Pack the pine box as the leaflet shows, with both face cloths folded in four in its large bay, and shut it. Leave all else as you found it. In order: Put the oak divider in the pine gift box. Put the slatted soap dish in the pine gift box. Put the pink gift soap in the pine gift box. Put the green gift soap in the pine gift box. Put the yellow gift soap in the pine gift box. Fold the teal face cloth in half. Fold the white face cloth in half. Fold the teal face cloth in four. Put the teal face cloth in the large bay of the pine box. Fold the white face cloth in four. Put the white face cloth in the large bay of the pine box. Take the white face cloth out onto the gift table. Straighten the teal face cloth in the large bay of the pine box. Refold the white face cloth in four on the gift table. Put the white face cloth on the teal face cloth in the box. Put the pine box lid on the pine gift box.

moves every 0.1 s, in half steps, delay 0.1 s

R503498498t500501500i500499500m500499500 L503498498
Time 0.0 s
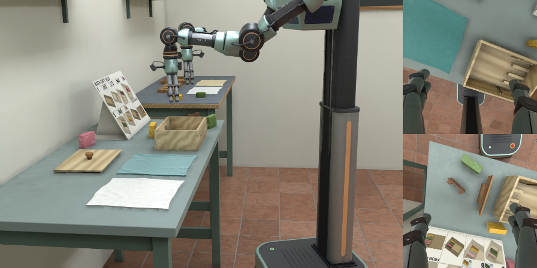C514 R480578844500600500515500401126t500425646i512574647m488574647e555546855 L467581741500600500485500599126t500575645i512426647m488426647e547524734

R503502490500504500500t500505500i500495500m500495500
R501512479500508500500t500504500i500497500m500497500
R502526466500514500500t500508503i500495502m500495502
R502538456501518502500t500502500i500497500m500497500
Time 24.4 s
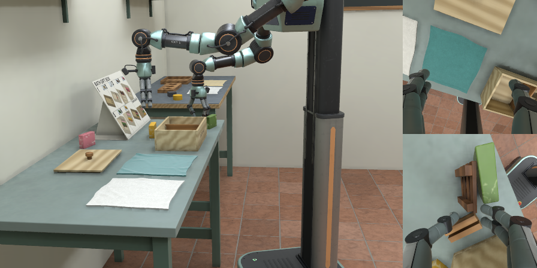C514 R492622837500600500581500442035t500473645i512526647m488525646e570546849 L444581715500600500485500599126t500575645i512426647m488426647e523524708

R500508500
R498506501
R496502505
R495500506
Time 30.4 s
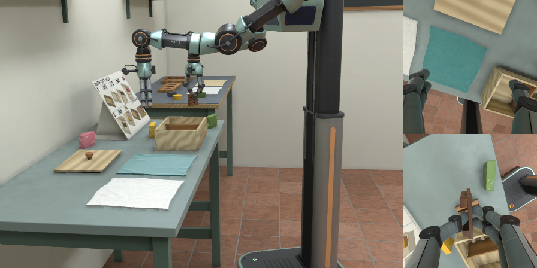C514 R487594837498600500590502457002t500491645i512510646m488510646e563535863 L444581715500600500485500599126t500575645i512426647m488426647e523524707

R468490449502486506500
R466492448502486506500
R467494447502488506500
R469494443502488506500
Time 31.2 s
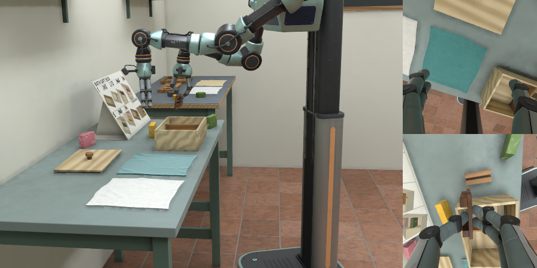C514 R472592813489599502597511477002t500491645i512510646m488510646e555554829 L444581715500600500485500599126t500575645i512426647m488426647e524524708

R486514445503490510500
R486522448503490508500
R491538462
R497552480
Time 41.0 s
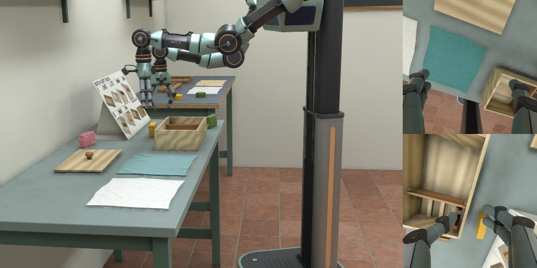C514 R453597783500600499401500486042t500470646i512529647m488529647e532548797 L444581715500600500485500599126t500575645i512426647m488426647e524524708

R495504494500536500500t500499500i500501500
R495508494500536500500t500498500i500501500
R495508494501538502500i500501500
R495506494501536502500m500501500
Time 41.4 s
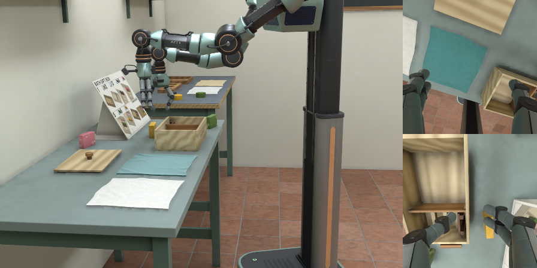C514 R452599782500600500401500514045t500468646i512530647m488531647e530547796 L444581715500600500485500599126t500575645i512426647m488426647e524524708

R497506492500536500500i500501500
R497506492500536500500t500499500i500501500m500501500
R497504492500528500500
R498502497500518500500
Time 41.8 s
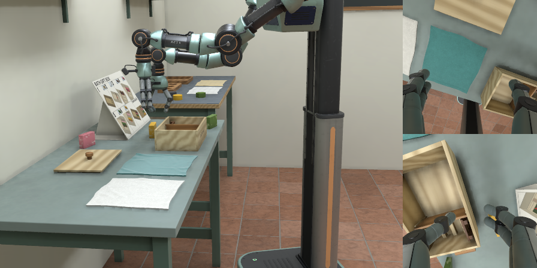C514 R451601780500600500408500540047t500467646i512531647m488531647e529547795 L444581715500600500485500599126t500575645i512426647m488426647e524524708

R502500499500510500500
R503498500
hold
hold
B502500500
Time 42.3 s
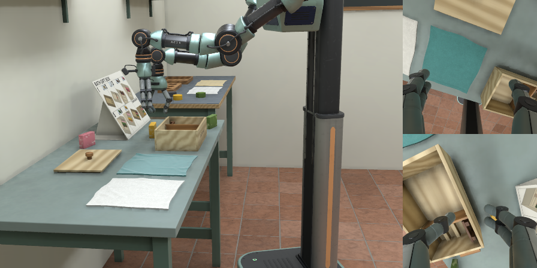C514 R450601780500600500411500545047t500467646i512531647m488531647e529546795 L444581715500600500485500599126t500575645i512426647m488426647e524524708

B508500500
B517500500
B526500500
B534500500
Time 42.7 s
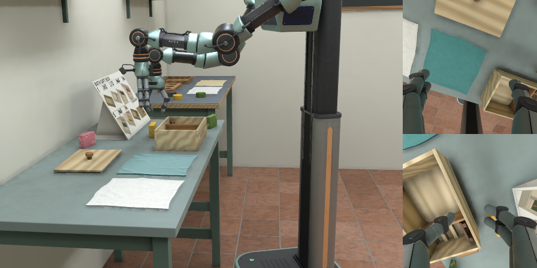C514 R446601779500600500411500545047t500467646i512531647m488531647e525546794 L440580715500600500485500599126t500575645i512426647m488426647e520524707

B541500500
B548500500
B552500500
B554500500
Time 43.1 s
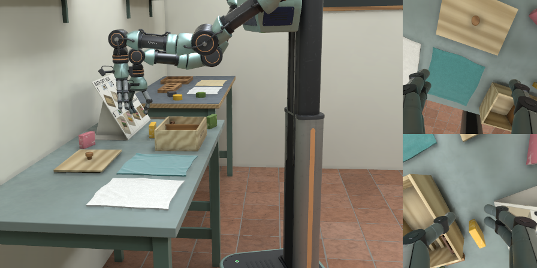C514 R427602776500600500411500545047t500467646i512531647m488531647e507546791 L420581711500600500484500599126t500575645i512426647m488426647e502524704

B557500500
B557500500
B555500500
B553500500
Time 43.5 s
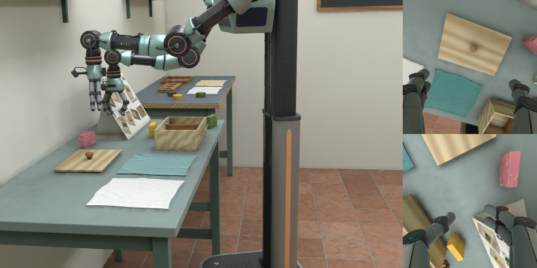C514 R402602772500600500411500545047t500467646i512531647m488531647e484546788 L396581707500600500484500599126t500575645i512426647m488426647e479524701

B548500500
B542500500
B538500500
B529500500
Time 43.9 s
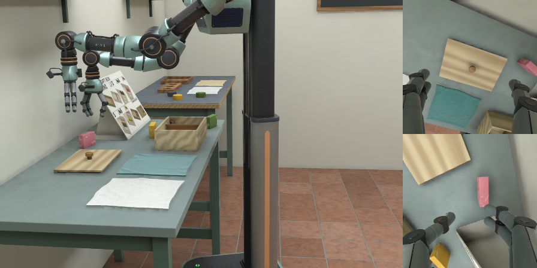C514 R382602769500600500411500545047t500467646i512531647m488531647e463546784 L375581704500600500485500599126t500575645i512426647m488426647e458524698

B520500500
B512500500
hold
hold
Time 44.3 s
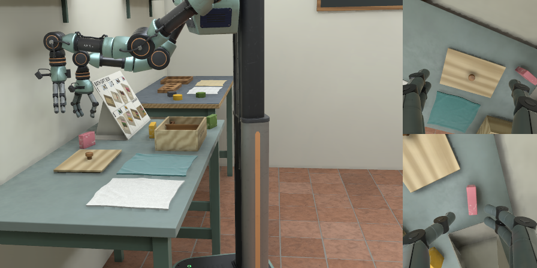C514 R374602768500600500411500545047t500467646i512531647m488531647e454546783 L367581703500600500484500599126t500575645i512426647m488426647e449525696

hold
hold
hold
R496510498t500501500 L499500498
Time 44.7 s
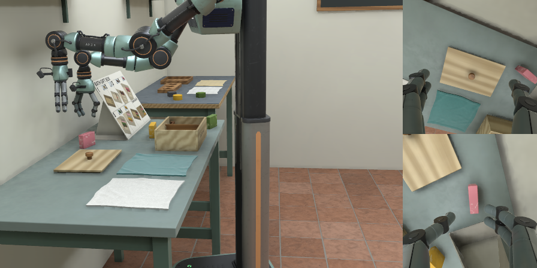C514 R375601768500600500411500545047t500467646i512531647m488531647e453546783 L369581703500600500485500599126t500575645i512426647m488426647e448524696

R497520500500498500500i500499500m500499500
R497528500t500504499i500496499m500496499
R496532501501498502500t500502500i500498500m500498500
R496536501501498502500t500504499i500497499m500497499
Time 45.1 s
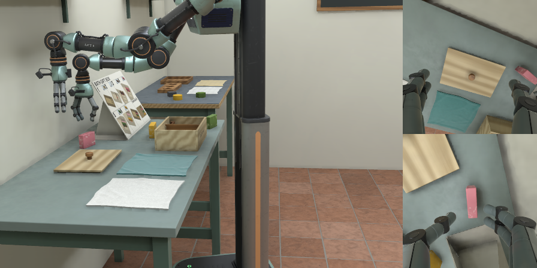C514 R374607768501600500410500544044t500469645i512530646m488530646e452546783 L368581703500600500484500599126t500575645i512426647m488426647e448524696

R494538499t500501500i500499500m500499500
R497540500500498500500t500503500i500497500m500497500
R502540499t500501501i500499501m500499501
R502540499t500503500i500498500m500498500
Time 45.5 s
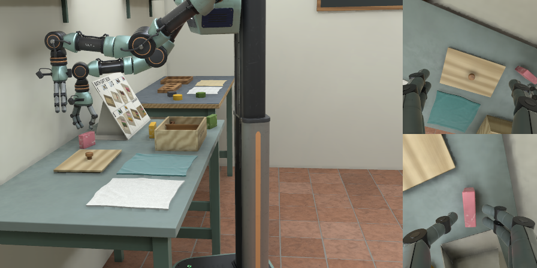C514 R372616768501600501410500543039t500472645i512527646m488528646e450544783 L368581703500600500485500599126t500575645i512426647m488426647e448524696

R503536500t500500501i500499500m500499500
R506528501i500499500
R506518501t500499500i500501500
R503508500
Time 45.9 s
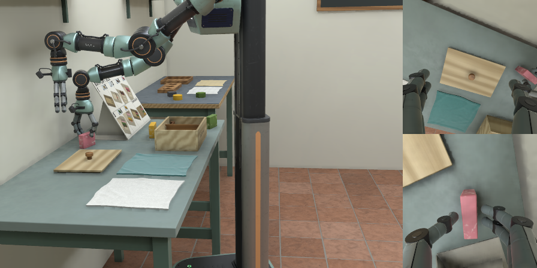C514 R373624768501600500410500543037t500472646i512526647m488527647e448543783 L368581703500600500484500599126t500575645i512426647m488426647e448524696

hold
hold
hold
Ri500499500
hold
R504498499
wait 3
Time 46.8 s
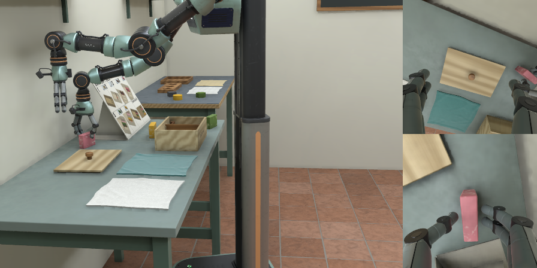C514 R373625768500600500410500543038t500472645i512527647m488527647e447543783 L368581703500600500485500599126t500575645i512426647m488426647e448524696

R503494500t500505500i500495500m500495500
R503492500
Rt500505500i500495500m500495500
Rt500505500i500495500m500495500
Rt500505500i500495500m500495500
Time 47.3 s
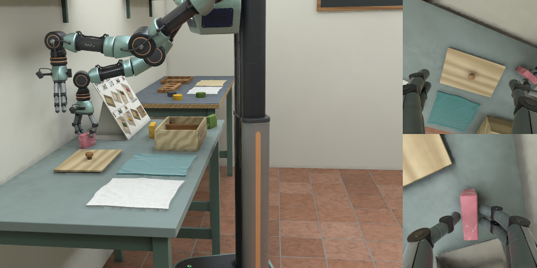C514 R373624768500600500410500543029t500476645i512522647m488522647e448543783 L368581703500600500485500599126t500575645i512426647m488426647e448524696

Rt500505500i500495500m500495500
Rt500501500i500498500m500499500
Rt500505499i500497499m500497499
R503496498t500509496i500493497m500493497
R503484498t500513494i500490496m500490496
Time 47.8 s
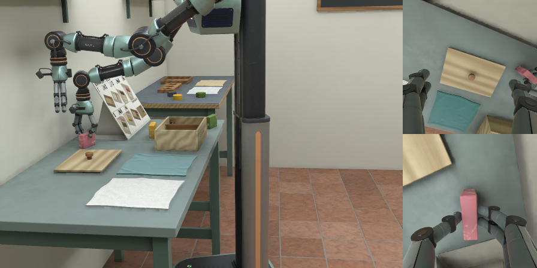C514 R373624768500600500410500543023t500480646i512519647m488519647e448543783 L368581703500600500485500599126t500575645i512426647m488426647e448524696

R506468498t500513495
R506450498i500490497m500490497
R507438500500496500500
R513430500500492500500
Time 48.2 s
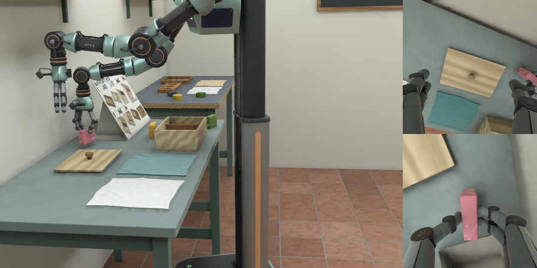C514 R373618768500600500410500543020t500481645i512518646m488518646e450545783 L368581703500600500485500599126t500575645i512426647m488426647e448524696

R523432500500488500500
R530438500500482500500
R537444499502478499500
R545456503502476499500
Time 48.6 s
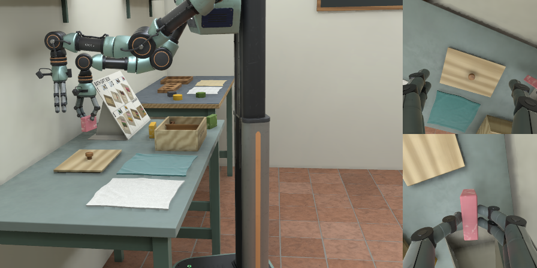C514 R377604768499600500406499534020t500481645i512518646m488518646e456548783 L368581703500600500485500599126t500575645i512426647m488426647e448524696

R551466504500476500500
R545476506500480500500
R531484504502486499500
R517492502502492499500
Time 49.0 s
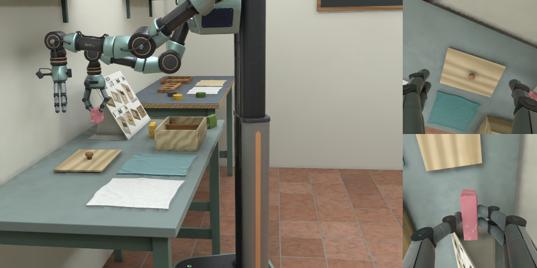C514 R387597769499600500402499518020t500481645i512518646m488518646e465552782 L368581703500600500485500599126t500575645i512426647m488426647e448524696

hold
hold
hold
hold
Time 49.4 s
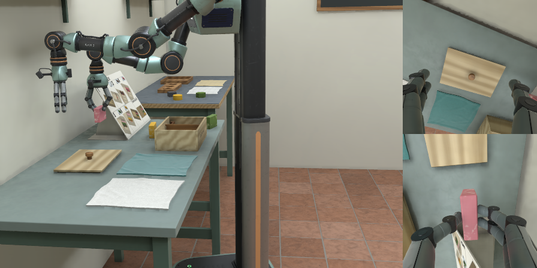C514 R388596769500600501401500514020t500481645i512518646m488518646e466552782 L368581703500600500485500599126t500575645i512426647m488426647e448524696

hold
B497500500
B489500500
B477500500
